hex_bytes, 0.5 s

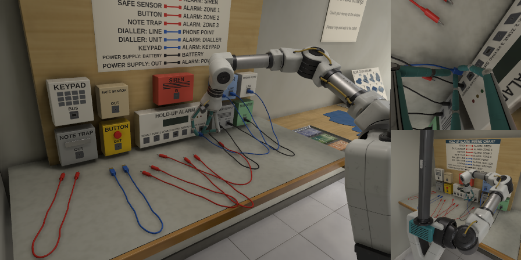R 44 443 1024, -19 94 28, -53 -34 78, 17, tips 0 -19 167, 12 6 201, -12 6 201. Base. Camera 495, 2 39 92, 100 -5 0

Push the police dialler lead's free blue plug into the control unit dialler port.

8138DE86985179292DFBF800800800800800800800800800800800800
